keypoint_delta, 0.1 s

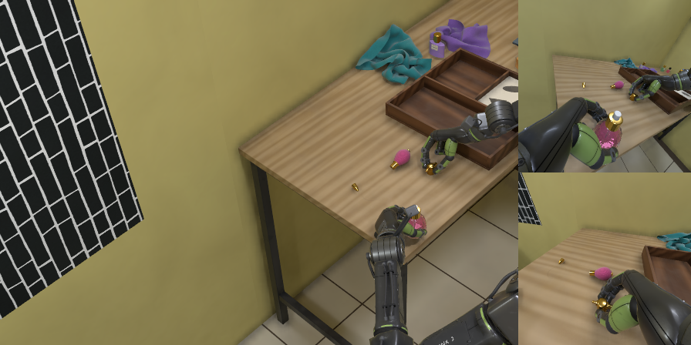R 279 1464 1488, -42 84 -35, -63 0 77, 14, tips 15 33 124, 23 62 125, 5 61 124, -10 43 55, -22 42 50. L 202 1450 1285, 66 62 42, 54 0 -84, 49, tips 15 -15 124, 24 -78 125, 6 -80 126, -10 -43 56, -22 -42 51. Base. Camera 1484, -8 69 72, 99 12 0

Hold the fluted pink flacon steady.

R500500500491500511509500489t501513496i499494498m500493497r500499500l500500500 L500500500492500513508500488t502472494i499514498m499515496r500500500l501501501 B500500500
